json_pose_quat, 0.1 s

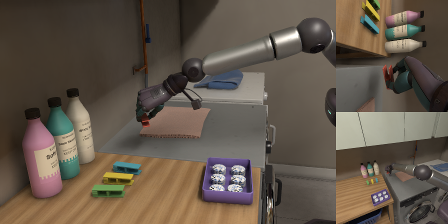R 763 330 93, 51 -37 -78, 65 75 7, 8, tips 15 30 124, 16 62 125, 7 44 64, -10 41 57, -22 41 52. Camera 379 1281 474, 28 -90 -33, -96 -28 -5
{"arm": {"position": [0.763, 0.330, 0.093], "rotation": [0.323, 0.340, 0.879, -0.086], "gripper": 0.008, "thumb": [0.015, 0.030, 0.124], "index": [0.016, 0.062, 0.125], "middle": [0.007, 0.044, 0.064], "ring": [-0.010, 0.041, 0.057], "little": [-0.022, 0.041, 0.052]}}

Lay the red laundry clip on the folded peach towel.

{"arm": {"position": [0.756, 0.264, 0.091], "rotation": [0.319, 0.399, 0.852, -0.111], "gripper": 0.000, "thumb": [0.016, 0.040, 0.121], "index": [0.017, 0.051, 0.122], "middle": [0.007, 0.045, 0.062], "ring": [-0.010, 0.042, 0.057], "little": [-0.021, 0.041, 0.052]}}
